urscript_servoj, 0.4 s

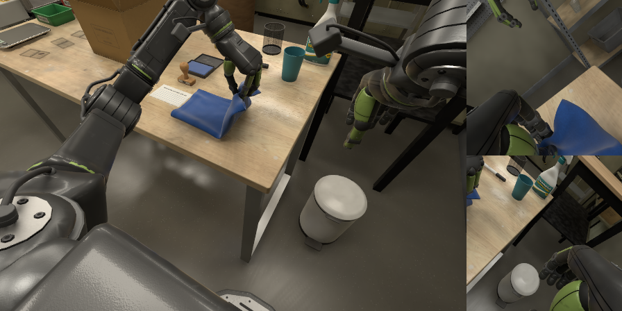R joints 103 21 -77 114 -109 99 -95, 428 -1 1074, 0 1 -100, 100 9 0, 43, tips 15 18 124, 21 76 125, 4 75 125, -13 76 121, -27 78 109. L joints 65 41 -33 78 94 -103 -58, 516 257 1001, 5 0 -100, -2 100 0, 4, tips 14 -30 124, 20 -49 125, 4 -49 126, -13 -47 122, -28 -49 110. Torso joints 380. Camera 90 40 1343, 55 31 -78, 50 -87 0
servoj([1.7935, 0.3678, -1.3415, 1.9923, -1.9070, 1.7281, -1.6657]) # right
rq_move(142) # right
set_thumb([0.015, 0.018, 0.124]) # right
set_index([0.021, 0.076, 0.125]) # right
set_middle([0.004, 0.075, 0.125]) # right
set_ring([-0.013, 0.076, 0.121]) # right
set_little([-0.027, 0.078, 0.109]) # right
servoj([1.1390, 0.7211, -0.5685, 1.3587, 1.6341, -1.8040, -1.0190]) # left
rq_move(245) # left
set_thumb([0.014, -0.030, 0.124]) # left
set_index([0.020, -0.049, 0.125]) # left
set_middle([0.004, -0.049, 0.126]) # left
set_ring([-0.013, -0.047, 0.122]) # left
set_little([-0.028, -0.049, 0.110]) # left
set_torso([0.380])

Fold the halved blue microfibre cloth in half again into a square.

servoj([1.7932, 0.3695, -1.3412, 1.9937, -1.9066, 1.7283, -1.6657]) # right
set_middle([0.004, 0.076, 0.125]) # right
servoj([1.1520, 0.7295, -0.5801, 1.3448, 1.6458, -1.8049, -1.0285]) # left
rq_move(255) # left
set_thumb([0.017, -0.049, 0.119]) # left
set_index([0.020, -0.039, 0.120]) # left
set_middle([0.004, -0.043, 0.122]) # left
